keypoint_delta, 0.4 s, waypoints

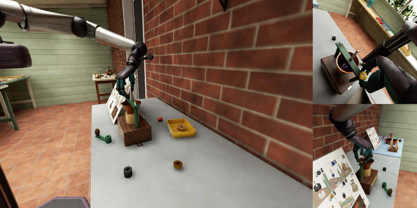R -146 159 672, 1 100 0, -66 1 -75, 20, tips 15 29 124, 24 65 126, 5 63 125, -10 42 56, -22 41 51. Base. Camera 348, 0 31 95, 100 2 0

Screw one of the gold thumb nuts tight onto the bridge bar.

R501500498495500466499499535t503519494i498490497m500490496r500500501l500500500 B500500500
